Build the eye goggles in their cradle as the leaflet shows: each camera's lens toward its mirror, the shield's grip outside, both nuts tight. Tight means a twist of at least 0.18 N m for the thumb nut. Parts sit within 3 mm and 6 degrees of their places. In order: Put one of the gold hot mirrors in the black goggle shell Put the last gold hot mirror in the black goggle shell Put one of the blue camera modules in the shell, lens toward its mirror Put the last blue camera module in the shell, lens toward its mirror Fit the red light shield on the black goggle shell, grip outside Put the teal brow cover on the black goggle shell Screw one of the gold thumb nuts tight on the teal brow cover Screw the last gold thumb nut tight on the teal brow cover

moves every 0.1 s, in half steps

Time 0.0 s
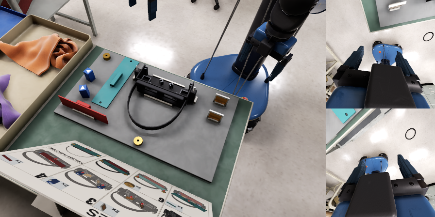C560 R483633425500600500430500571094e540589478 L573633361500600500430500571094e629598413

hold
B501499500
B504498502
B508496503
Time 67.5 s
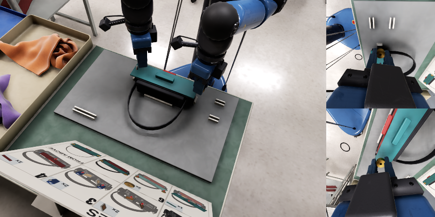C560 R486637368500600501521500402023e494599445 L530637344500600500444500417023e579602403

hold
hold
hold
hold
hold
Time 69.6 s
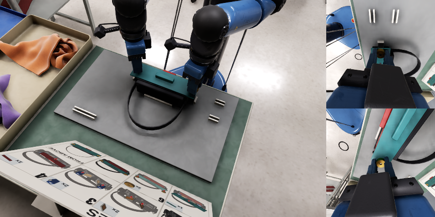C560 R481641367500600500521500402023e493599444 L526641347500600500444500417022e579602404

R500502500500558500500 L500502500500554500500
R500502500500580500500 L500502500500576500500
R498502501500596500500 L500502500500592500500
R498502501500604500500 L499502498500600500500
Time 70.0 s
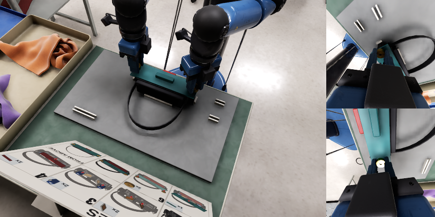C560 R481641367500600500456500410023e493599444 L526641347500600500406500466022e579603404

R498502501500606500500 L499502498500602500500
R498502501500606500500 L499502498499600498500
R498502501500606500500 L497502500499600498500
R498502501500604500500 L497502500500602500500
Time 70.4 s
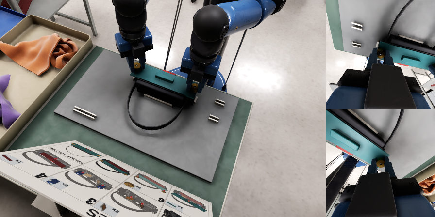C560 R481641367500600500405500469023e493599444 L526641347500600500409500541022e579603404

R501502502502604499500 L497502500500602500500
R501502502502604499500 L497502500500600500500
R501502502500604500500 L497502500500600500500
R501502502500604500500 L496502501500602500500
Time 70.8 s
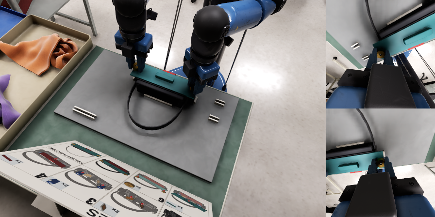C560 R481641367500600500407500538023e493599444 L526641347500600500454500589022e579603404

R501502502502604499500 L496502501500602500500
R501502502502604499500 L496502501500602500500
R501502502500604500500 L496502501500602500500
R500502500500604500500 L496502501500602500500
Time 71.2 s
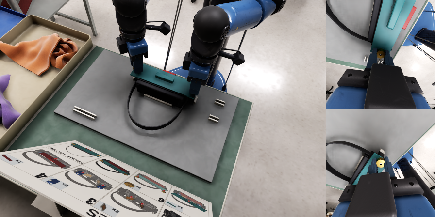C560 R481641367500600500472500596022e493599444 L526641347500600500538500593022e579603404

R500502500500604500500 L496502501500600500500
R500502500500604500500 L497502502500600500500
R500502500500604500500 L497502502500602500500
R500502500500604500500 L495502504500602500500
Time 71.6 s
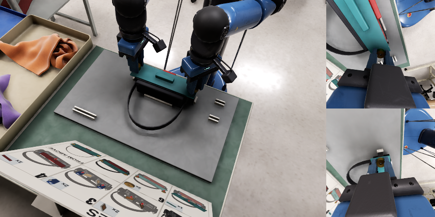C560 R481641367500600500549500587022e493599444 L526641347500600500591500541022e579603404

R500502500500602500500 L497502502500602500500
R500502500500602500500 L497502502500602500500
R500502500500602500500 L498502504500598500500
R500502500500588500500 L498502504500584500500
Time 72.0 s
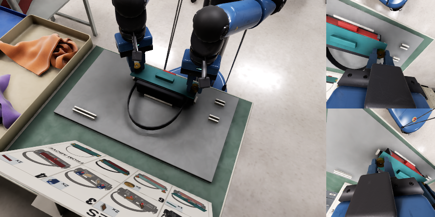C560 R481641367500600500596500528022e493599444 L526641347500600499595500469022e579603404

R500502500500568500500 L498502504500566500500
R500502500500538500500 L498502504500538500500
R500502500500512500500 L498502504502514499500
hold
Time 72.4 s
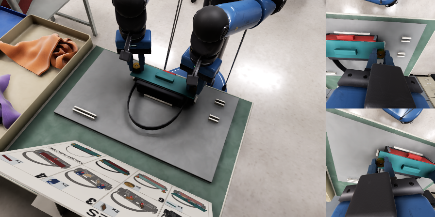C560 R481641367500600500600500504022e493599444 L526641347500600499585500448022e579603404

hold
R500502500500500500514 L500502503500500500515
R500502500500500500512 L500502503500500500512
R500502500500498500500
hold
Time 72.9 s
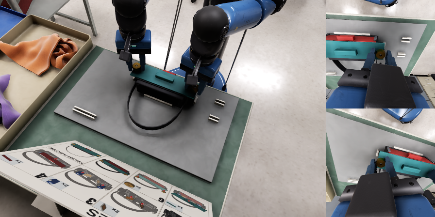C560 R481642367500600500600500504034e493599444 L526642347500600499585500448037e579603404

L498500501
hold
R500500500500484500500 L500500500500486500500
R500500500500458500500 L500500500500458500500
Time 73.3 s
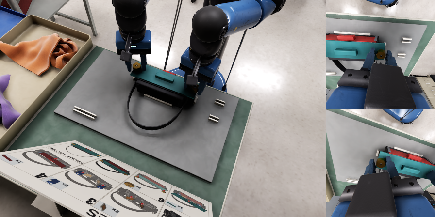C560 R481642367500600500600500506034e493599444 L526642347500600499586500449034e579603404

R500500500500430500500 L500498500500430500500
R500498500500406500500 L500498500500408500500
R500498500500396500500 L500500500501396502500
R500500500500392500500 L500500500501392502500
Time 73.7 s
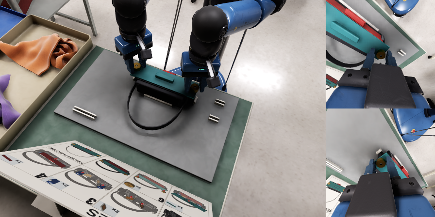C560 R481642367500600500579500561034e493599444 L526642347500600499600500504034e579603404

R501500502499392498500 L500500500500392500500
R501500502499392498500 L500500500500390500500
R500500500500392500500 L501500502500390500500
R500500500500392500500 L501498502500392500500
